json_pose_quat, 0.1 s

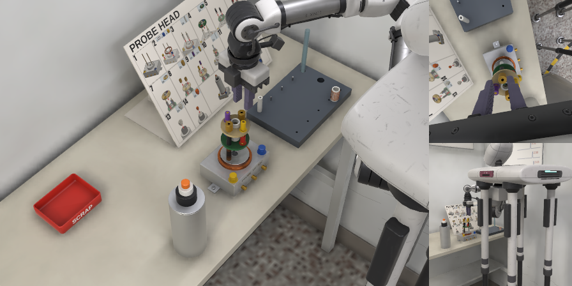R 605 13 219, 0 -1 -100, -100 1 0, 24. Base. Camera -97 766 1258, 48 -45 -76, -70 -72 -1
{"arm": {"position": [0.605, 0.013, 0.219], "rotation": [0.003, 0.705, -0.710, 0.001], "gripper": 0.024}, "base": [0.000, 0.000, 0.000]}

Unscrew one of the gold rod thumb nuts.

{"arm": {"position": [0.603, 0.022, 0.209], "rotation": [-0.001, 0.692, -0.722, 0.001]}}
